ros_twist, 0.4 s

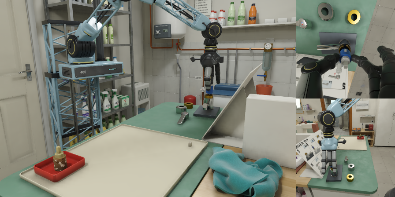R 741 373 1004, -1 3 -100, -38 92 3, 27, tips 0 -27 175, 30 95 176, 0 24 177, -30 108 170. Camera 1378 -644 1216, -72 65 -23, 68 74 -2

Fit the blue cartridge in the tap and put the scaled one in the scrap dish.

twist: {linear: {x: -0.001, y: 0.000, z: -0.007}, angular: {x: 0.00, y: 0.00, z: 0.00}}
gripper: {position: 0.013}
thumb: {thumb_x: 0.000, thumb_y: 0.000, thumb_z: 0.000}
index: {index_x: 0.000, index_y: 0.000, index_z: 0.000}
middle: {middle_x: 0.000, middle_y: 0.000, middle_z: 0.000}
ring: {ring_x: 0.000, ring_y: 0.000, ring_z: 0.000}
